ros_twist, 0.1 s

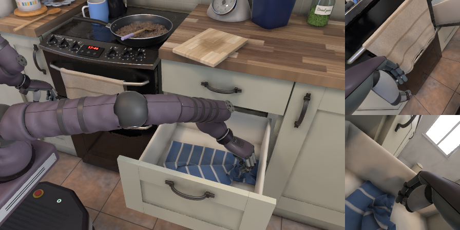R 449 -836 561, -1 -21 -98, -3 -98 21, 0, tips 14 54 134, 21 39 137, 4 45 140, -12 46 136, -28 49 121. L 416 24 645, 0 0 -100, -93 37 0, 25, tips 15 -22 140, 21 -61 141, 4 -62 141, -13 -62 136, -27 -65 120. Camera -300 -817 1391, 72 26 -64, 34 -94 0

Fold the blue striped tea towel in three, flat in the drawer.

right_twist: {linear: {x: 0.013, y: 0.020, z: -0.066}, angular: {x: 0.38, y: -0.01, z: -0.13}}
right_gripper: {position: 0.000}
right_thumb: {thumb_x: -0.004, thumb_y: -0.083, thumb_z: 0.014}
right_index: {index_x: 0.006, index_y: 0.061, index_z: 0.009}
right_middle: {middle_x: -0.004, middle_y: 0.051, middle_z: 0.008}
right_ring: {ring_x: 0.000, ring_y: 0.045, ring_z: 0.000}
right_little: {little_x: 0.000, little_y: 0.050, little_z: 0.000}
left_twist: {linear: {x: 0.000, y: 0.000, z: 0.000}, angular: {x: 0.00, y: 0.00, z: 0.00}}
left_gripper: {position: 0.025}
left_thumb: {thumb_x: 0.000, thumb_y: 0.000, thumb_z: 0.000}
left_index: {index_x: 0.000, index_y: 0.000, index_z: 0.000}
left_middle: {middle_x: 0.000, middle_y: 0.000, middle_z: 0.000}
left_ring: {ring_x: 0.000, ring_y: 0.000, ring_z: 0.000}
left_little: {little_x: 0.000, little_y: 0.000, little_z: 0.000}
